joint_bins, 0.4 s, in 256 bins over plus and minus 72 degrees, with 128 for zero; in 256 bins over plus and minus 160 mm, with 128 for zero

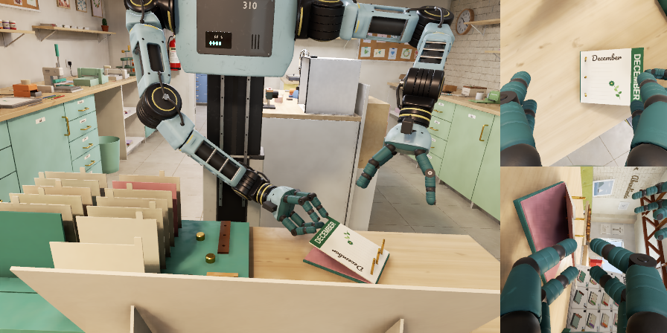R joints 35 -7 -121 58 -68 -55 130, 357 213 64, 67 73 -11, 4 11 99, 13, tips 19 -14 131, 19 15 131, -19 15 131, -19 -14 131. L joints 71 91 -98 118 -101 42 -94, 426 348 180, 36 -23 -91, -54 -84 0, 112, tips 18 66 131, 19 -66 131, -19 -66 131, -19 66 131. Torso joints 849. Base. Camera 1062 40 441, -94 2 -33, 0 100 4

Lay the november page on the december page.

133 143 127 152 129 125 117 30 128 128 128 128 128 128 128 128 128 128 128 128 128 128 128 128 128 128 128 255 128 128 128 128 128 128 128 128 128 128 128 128 128 128 128 128
